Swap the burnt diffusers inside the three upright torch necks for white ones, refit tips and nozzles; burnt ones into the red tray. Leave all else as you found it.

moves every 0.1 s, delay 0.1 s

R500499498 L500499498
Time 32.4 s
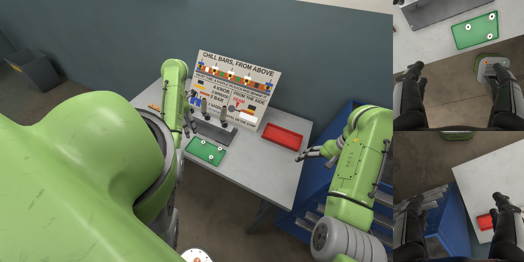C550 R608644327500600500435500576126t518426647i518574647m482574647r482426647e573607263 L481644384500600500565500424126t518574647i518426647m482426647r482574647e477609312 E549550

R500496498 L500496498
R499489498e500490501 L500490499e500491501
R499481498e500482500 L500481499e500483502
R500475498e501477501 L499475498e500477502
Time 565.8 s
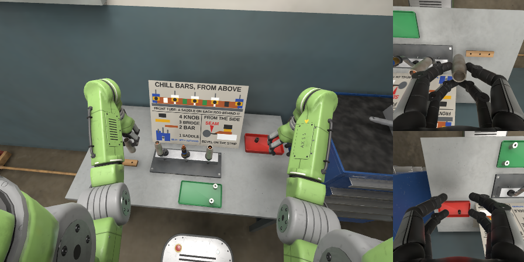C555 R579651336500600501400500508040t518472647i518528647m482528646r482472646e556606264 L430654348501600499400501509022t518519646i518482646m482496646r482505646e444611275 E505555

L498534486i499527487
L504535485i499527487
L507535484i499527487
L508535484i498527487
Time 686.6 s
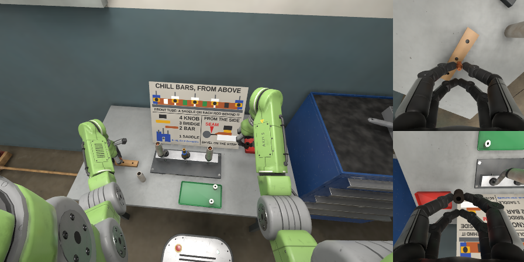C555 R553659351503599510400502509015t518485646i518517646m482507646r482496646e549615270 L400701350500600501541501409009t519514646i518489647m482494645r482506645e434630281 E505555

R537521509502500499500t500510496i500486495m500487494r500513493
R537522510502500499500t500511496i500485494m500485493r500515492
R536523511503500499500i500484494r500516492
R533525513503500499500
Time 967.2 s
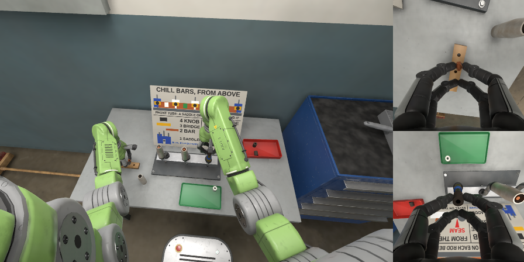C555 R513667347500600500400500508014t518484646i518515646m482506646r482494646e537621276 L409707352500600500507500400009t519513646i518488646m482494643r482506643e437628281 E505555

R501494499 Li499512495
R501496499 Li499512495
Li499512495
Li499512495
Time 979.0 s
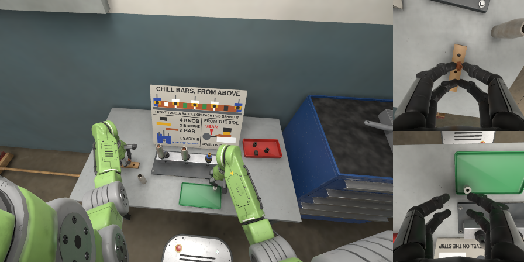C555 R526703323500600501400500509031t518476646i518524646m482524647r482476646e547638248 L409706352500600500507500400009t519513646i518488646m482494643r482506643e437628282 E505555

R489513502500500501500 Li498512495
R493512502 Li498512495
R496509501 Li498512495
R499506500 Li498512495
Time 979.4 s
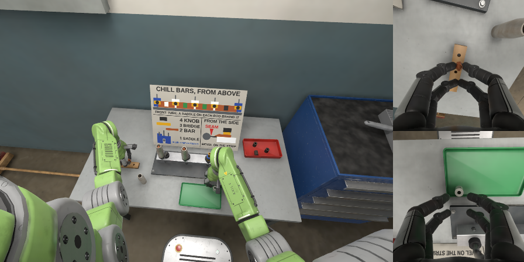C555 R521709324500600500400500509031t518476646i518524646m482524647r482476646e545639251 L409706352500600500507500400009t519513646i518488646m482494643r482506643e437628281 E505555

Li498512495
Li498512495
Li498512495
Li498512495
Li498512495
Li498512495
R500500499 Li498512495
R500501499 Li498512495
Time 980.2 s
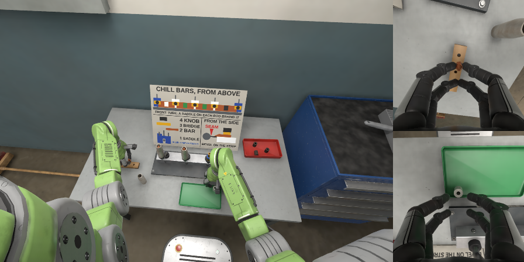C555 R521710324500600501400500508031t518476646i518524646m482524647r482476646e545639251 L409706352500600500507500400009t519513646i518488646m482494643r482506643e437628282 E505555

R500503499 Li498512495
R501505500 Li498512495
R501505500 Li498512495
R501505499 Li498512495
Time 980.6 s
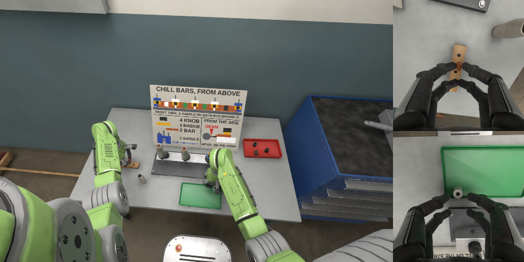C555 R521711324500600501400500508031t518476646i518524646m482524647r482476646e545639251 L409706352500600500507500400009t519513646i518488646m482494643r482506643e437628282 E505555

R501505499t500499500 Li498512495
R500505499t500501500i500497499m500496499r500503499 Li498512495
R500505500t500507498i500489497m500489497r500510497 Li498512495
R500505500t500501500i500497500m500497500r500502500 Li498512495
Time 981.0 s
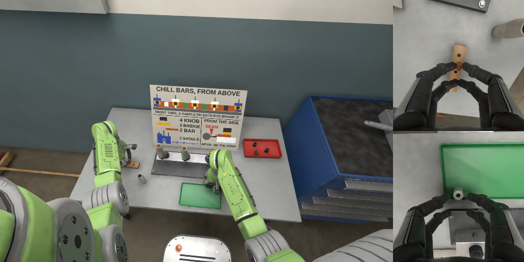C555 R521714324500600500400500508031t518476646i518524646m482523646r482477646e545640252 L409706352500600500507500400009t519513646i518488646m482494643r482506643e437628282 E505555

R501504499t500499501i500502501m500503501r500498501 Li498512495
R501505498 Li498512495
R501505498 Li498512495
R500504499 Li498512495
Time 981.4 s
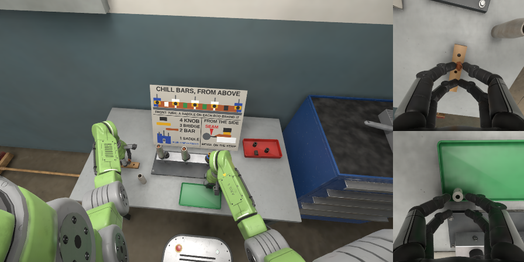C555 R521716324500600500400500509027t518478646i518521646m482521646r482479646e545640252 L409706352500600500507500400009t519513646i518488646m482494643r482506643e437628281 E505555

Li498512495
Li498512495
Li498512495
Li498512495
Li498512495
R501500499 Li498512495
Li498512495
Li498512495
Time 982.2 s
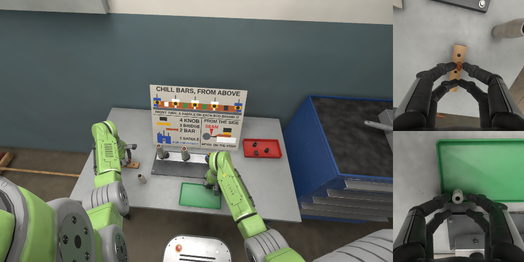C555 R521717324500600501400500508029t518477647i518522646m482522646r482478646e545640252 L409706352500600500507500400009t519513646i518488646m482494643r482506643e437628282 E505555

Li498512495
Rt500501500i500499500m500499500r500501500 Li498512495
Rt500506498i500493498m500493498r500507498 Li498512495
Rt500501500i500499500m500499500r500501500 Li498512495
Rt500505498i500493498m500492498r500507498 Li498512495
Rt500499501i500501501m500501501r500499501 Li498512495
Rt500503501i500497501m500497501r500502501 Li498512495
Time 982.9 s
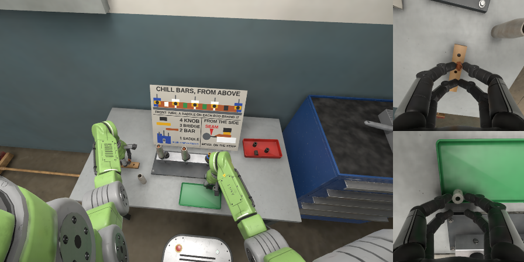C555 R521717324500600501400500508021t518481646i518518645m482518646r482482645e545640252 L409706352500600500507500400009t519513646i518488646m482494643r482506643e437628282 E505555

Rm500498501r500502501 Li498512495
Rt500504501i500496501m500496501r500503501 Li498512495
Ri500495500m500495500r500504500 Li498512495
Rt500500499i500500499m500495500r500504500 Li498512495
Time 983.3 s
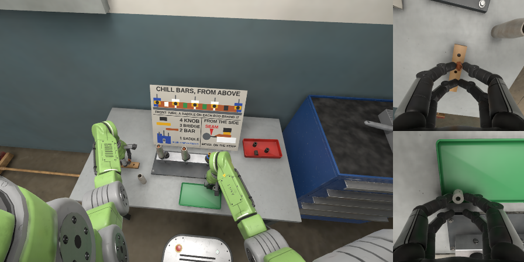C555 R521717324500600501400500508017t518483647i518516647m482515647r482484646e545640252 L409706352500600500507500400009t519513646i518488646m482494643r482506643e437628282 E505555

Rt500500499i500501499m500495500r500505500 Li498512495
Rm500495500r500505500 Li498512495
Rm500495500r500505500 Li498512495
Rm500495500r500505500 Li498512495
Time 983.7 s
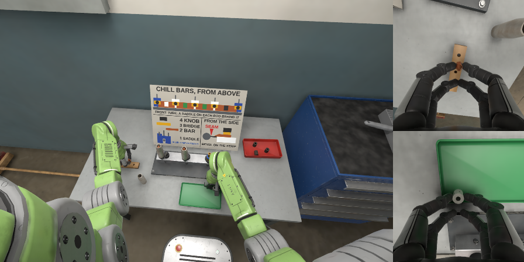C555 R521717324500600501400500508018t518483647i518517647m482509647r482489647e545640252 L409706352500600500507500400009t519513646i518488646m482494643r482506643e437628282 E505555

Rm500496500r500505500 Li498512495
Rt500504499i500495499m500495498r500504498 Li498512495
Rt500510497i500487496m500488494r500512494 Li498512495
Rt500514494i500480492m500481489r500518490 Li498512495
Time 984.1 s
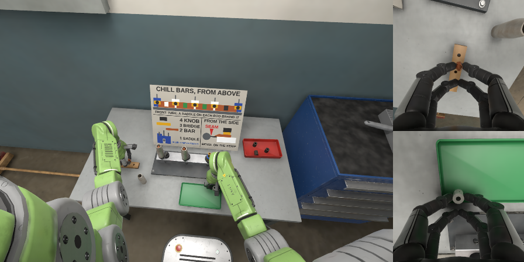C555 R521717324500600501400500508017t518484647i518517646m482506647r482493647e545640252 L409706352500600500507500400009t519513646i518488646m482494643r482506643e437628282 E505555

Rt500514494i500480491m500481489r500519490 Li498512495
Li498512495
Rm500481490 Li498512495
Li498512495
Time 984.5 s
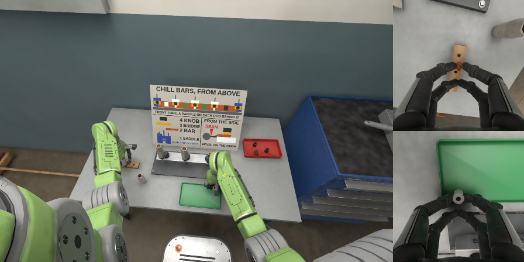C555 R521717324500600501400500508013t518486646i518515646m482504646r482494646e545640252 L409706352500600500507500400009t519513646i518488646m482494643r482506643e437628282 E505555

Ri500481492 Li498512495
Li498512495
Li498512495
R500497499 Li498512495
R500494499 Li497512495
R500491499 Li497512495
R500488498 Li497512495
